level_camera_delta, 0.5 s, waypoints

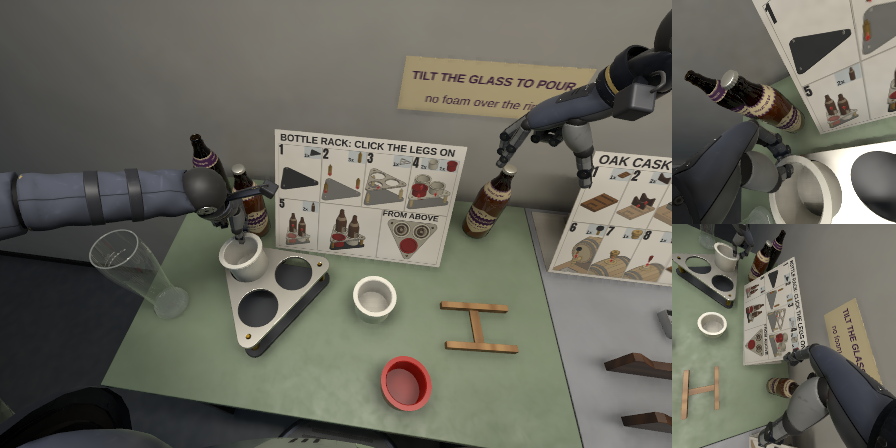R 318 364 365, 23 96 -15, -68 27 68, 96, tips 15 -12 123, 23 106 124, 6 106 125, -10 41 66, -21 39 60. L -209 605 397, 4 97 -25, 20 -25 -95, 0, tips 15 -42 123, 24 -54 124, 9 -54 125, -10 -43 56, -22 -41 51. Base. Head 9 54. Camera 1598, 0 81 58, 100 0 0

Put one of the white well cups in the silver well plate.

R500500500t500500500i500501499m500500500r500500500l500499501 L502542500500500500500t503479490i497511495m495518489r500500500l500500500 B500500500
